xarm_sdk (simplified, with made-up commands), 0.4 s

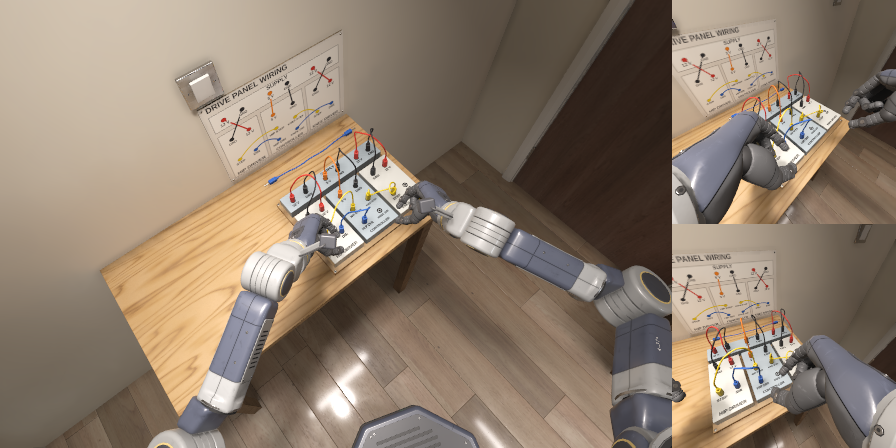R 622 -102 211, 25 50 -83, 91 -42 2, 10, tips 15 29 125, 15 64 126, 6 44 74, -10 40 66, -21 39 59. L 602 52 209, -9 -56 -82, -99 12 2, 10, tips 15 -29 124, 15 -65 126, 6 -44 74, -10 -40 66, -21 -39 59. Base. Camera 272 141 957, 44 -12 -89, -32 -95 -3
right.set_servo_cartesian([622.0, -101.5, 210.7, 178.8, -33.8, 65.5])
right.set_gripper_position(89)
right.move_thumb(15.1, 28.9, 124.6)
right.move_index(15.2, 64.4, 125.5)
right.move_middle(6.3, 43.6, 74.5)
right.move_ring(-9.7, 40.0, 65.6)
right.move_little(-21.4, 39.1, 59.4)
left.set_servo_cartesian([602.2, 52.4, 208.5, 178.6, -34.5, -96.1])
left.set_gripper_position(90)
left.move_thumb(15.3, -29.3, 124.5)
left.move_index(15.0, -65.4, 126.0)
left.move_middle(6.5, -43.5, 73.8)
left.move_ring(-9.7, -40.0, 65.8)
left.move_little(-21.0, -38.8, 59.3)
base.move(0.0, 0.0, 0.0)

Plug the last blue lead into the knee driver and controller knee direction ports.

right.set_servo_cartesian([621.2, -99.8, 210.7, 178.9, -33.8, 65.5])
right.move_thumb(15.0, 29.1, 124.6)
right.move_index(15.1, 64.6, 125.5)
right.move_middle(6.2, 43.4, 74.2)
right.move_ring(-9.7, 40.0, 65.7)
right.move_little(-20.9, 38.9, 59.1)
left.set_servo_cartesian([601.3, 53.9, 208.8, 178.6, -34.5, -96.1])
left.set_gripper_position(92)
left.move_thumb(15.2, -29.2, 124.5)
left.move_index(14.9, -65.2, 125.9)
left.move_middle(6.4, -43.6, 74.0)
left.move_ring(-9.8, -39.9, 65.8)
left.move_little(-20.7, -38.8, 59.2)
base.move(17.9, -12.7, 1.2)
